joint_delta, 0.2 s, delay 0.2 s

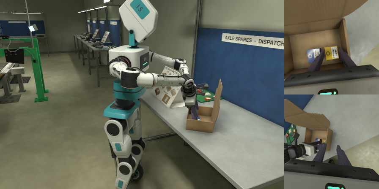R joints 96 59 -102 100 108 -53 36, 524 -193 185, 23 49 -84, 3 -87 -50, 44. L joints 79 6 -102 78 67 -69 80, 521 -30 38, 26 -4 -96, 3 -100 5, 66. Torso joints 403. Base. Camera 558 -1372 700, -28 90 -34, 95 30 0

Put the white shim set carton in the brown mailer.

R501499500500500499502500 L596566541601569426510500 T499 B500500500
